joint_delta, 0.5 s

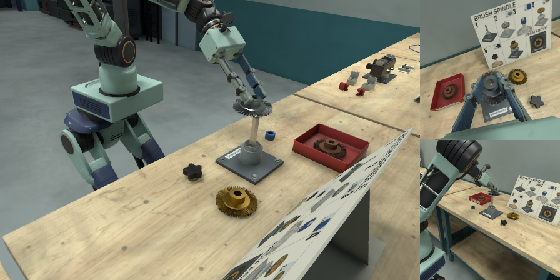R joints 77 40 99 124 -100 53 -93, 595 -69 214, 76 -22 -61, -27 -96 0, 37. Torso joints 286. Base. Camera 884 -724 497, -45 73 -51, 83 55 6

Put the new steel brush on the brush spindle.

R469497488491498505507463 B500500500
